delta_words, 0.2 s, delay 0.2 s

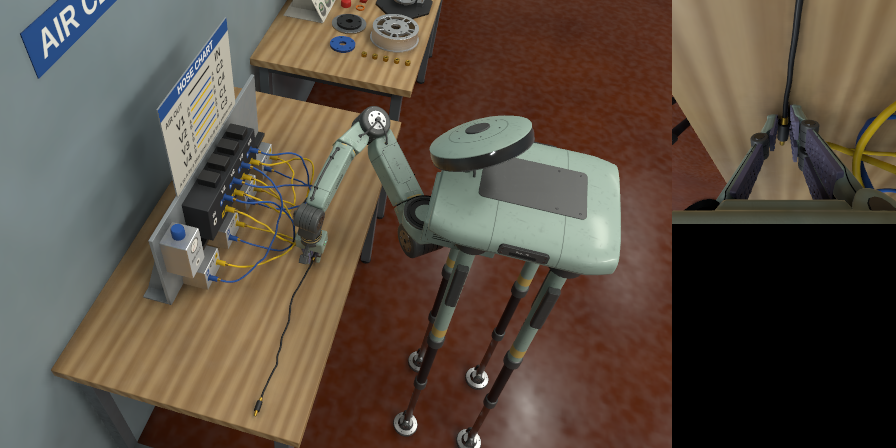R -4 1506 1133, 6 98 20, -96 0 29, 15. Base. Camera 1528, 3 76 64, 100 -4 0

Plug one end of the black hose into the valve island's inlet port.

R left 11 up 53 near 2 ccw 7 close 15 B500500500
